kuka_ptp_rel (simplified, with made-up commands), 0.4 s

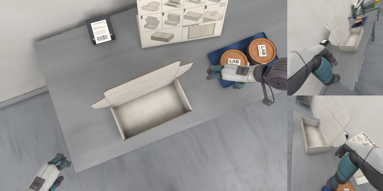R joints 98 64 -67 98 91 -58 -16, 769 -319 168, 3 1 -100, 70 72 3, 99, tips 21 -2 153, 30 117 155, 5 118 155. L joints 88 83 -60 108 104 -53 -19, 654 425 193, 0 -11 -99, -78 62 -7, 37, tips 21 -29 153, 30 -87 155, 6 -87 154. Torso joints 422. Base. Camera 674 83 1079, 17 -6 -98, -35 -94 0

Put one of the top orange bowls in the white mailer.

R: PTP_REL {A1 0.05, A2 -0.07, A3 -0.03, A4 0.03, A5 -0.11, A6 -0.05, A7 0.12}
R: GRIP(98.5)
L: PTP_REL {A1 -0.05, A2 0.02, A3 -0.02, A4 -0.11, A5 0.14, A6 0.04, A7 -0.18}
L: GRIP(37.3)
SET_base({forward 22.3, left -63.1, turn_left 1.00})
